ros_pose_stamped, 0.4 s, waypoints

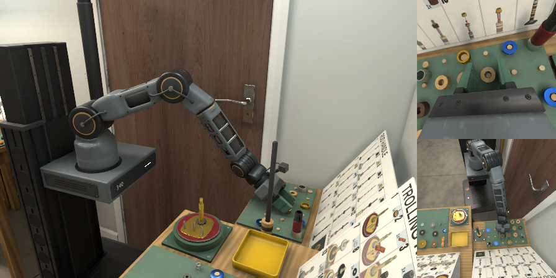R 714 100 29, 82 -10 -56, -11 -99 0, 41. Base. Camera 761 -742 567, -33 87 -37, 93 36 1
pose: {position: {x: 0.7144, y: 0.0996, z: 0.0294}, orientation: {x: 0.883, y: -0.051, z: 0.466, w: 0.027}}
gripper: {position: 0.0406}
base: {forward: 0.0000, left: 0.0000, turn_left: 0.000}

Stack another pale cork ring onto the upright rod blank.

pose: {position: {x: 0.7139, y: 0.0998, z: 0.0265}, orientation: {x: 0.883, y: -0.051, z: 0.466, w: 0.027}}
gripper: {position: 0.0006}
base: {forward: 0.0001, left: 0.0000, turn_left: 0.000}
